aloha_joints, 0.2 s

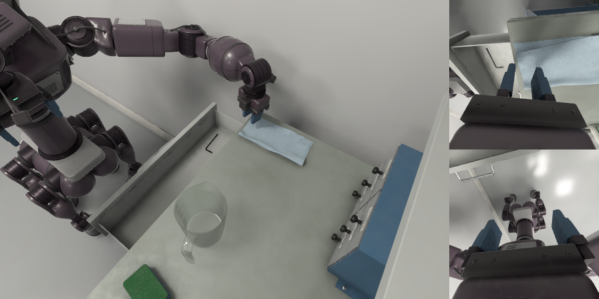R joints 119 55 -41 122 -65 115 -79, 523 -84 1136, 0 0 -100, 0 -100 0, 94. L joints 88 68 -38 73 76 -101 96, 810 406 921, 0 0 -100, 97 -26 0, 32. Torso joints 102. Camera 1100 -144 1565, -35 48 -81, 81 59 -1
[1.537, 1.185, -0.660, 1.266, 1.334, -1.769, 1.676, 0.34, 2.077, 0.963, -0.715, 2.137, -1.127, 2.015, -1.370, 1.00, 0.102]

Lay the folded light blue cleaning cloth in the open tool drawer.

[1.541, 1.170, -0.649, 1.265, 1.320, -1.780, 1.840, 0.34, 2.077, 0.963, -0.714, 2.137, -1.127, 2.015, -1.370, 1.00, 0.102]
